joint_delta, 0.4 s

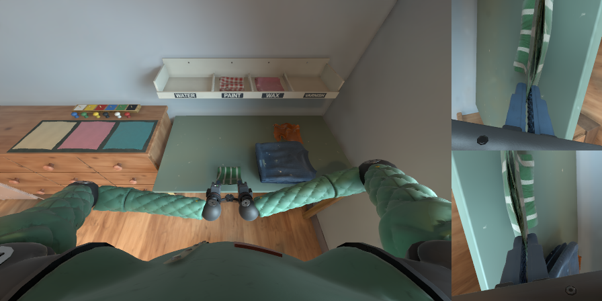R joints 50 40 -115 124 -26 -84 15, 508 -78 837, 85 11 -52, 51 10 85, 4. L joints 38 38 -101 123 -28 -83 5, 508 43 836, 85 -10 -52, -51 10 -85, 5. Torso joints 869. Base. Head 0 52. Camera 136 0 1621, 61 0 -79, 0 -100 0

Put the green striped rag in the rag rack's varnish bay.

R542516531537628526464496 L540509530538634500462501 B500500500
